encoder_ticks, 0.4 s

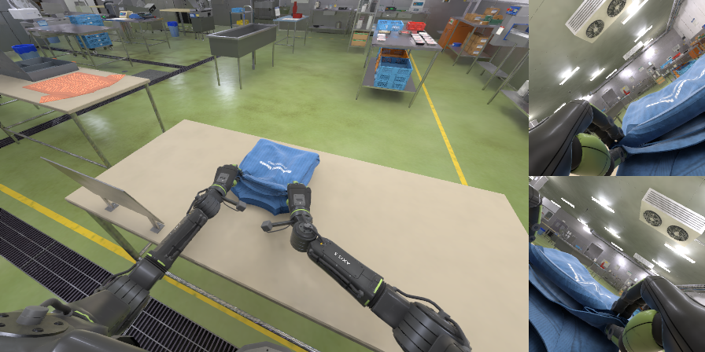R joints 37 9 -66 78 -44 -46 85, 609 50 884, 69 15 -70, 69 15 71, 4, tips 17 41 123, 21 61 126, 5 58 126, -13 52 121, -28 54 109. L joints 17 25 -18 83 -19 -16 49, 645 269 885, 71 -2 -71, -71 1 -71, 0, tips 15 -42 123, 22 -57 127, 3 -57 126, -12 -49 122, -28 -51 109. Torso joints 464. Base. Head 14 43. Camera 103 22 1438, 71 18 -68, 25 -97 0
2472,2152,1300,2933,1546,1529,3019,4,17,41,123,21,61,126,5,58,126,-13,52,121,-28,54,109,2246,2334,1839,2997,1830,1861,2600,0,15,-42,123,22,-57,127,3,-57,126,-12,-49,122,-28,-51,109,464,0,0,2048,2212,2537

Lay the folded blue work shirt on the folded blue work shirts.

2478,2153,1303,2948,1565,1522,2999,28,15,21,124,21,70,125,4,70,125,-12,69,122,-28,70,110,2254,2349,1828,3009,1847,1846,2599,27,15,-22,124,21,-70,125,5,-70,125,-12,-67,121,-28,-68,110,463,0,0,2048,2213,2537
